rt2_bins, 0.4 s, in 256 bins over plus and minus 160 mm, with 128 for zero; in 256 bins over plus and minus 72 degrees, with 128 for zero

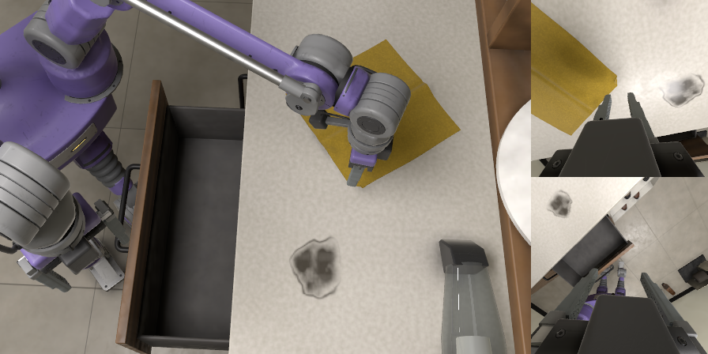R 426 -38 1196, 0 0 -100, 0 -100 0, 80. L 519 391 963, 0 0 -100, 58 -82 0, 30. Camera 698 6 1899, -27 26 -93, 67 74 1

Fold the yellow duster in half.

0 128 128 128 128 128 128 0 135 143 83 128 128 125 160
